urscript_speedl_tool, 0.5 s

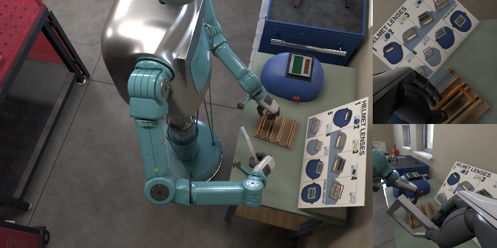R 186 1160 372, -25 81 53, 91 0 42, 0, tips 15 40 123, 21 52 125, 4 53 125. L 271 1295 605, 0 100 0, -92 0 38, 18, tips 15 -30 124, 21 -63 126, 4 -63 125. Base. Camera 2244, -5 91 40, 100 6 0

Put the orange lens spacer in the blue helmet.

speedl(in_tool([0.000, 0.000, 0.000, 0.00, 0.00, 0.00]), a=5) # right
rq_move(255) # right
set_thumb([0.000, 0.000, 0.000]) # right
set_index([0.000, 0.000, 0.000]) # right
set_middle([0.000, 0.000, 0.000]) # right
speedl(in_tool([0.000, 0.000, 0.000, 0.00, 0.00, 0.00]), a=5) # left
rq_move(244) # left
set_thumb([0.000, -0.016, 0.000]) # left
set_index([0.000, 0.018, 0.000]) # left
set_middle([0.000, 0.014, 0.000]) # left
set_base([0.000, 0.000, 0.000])
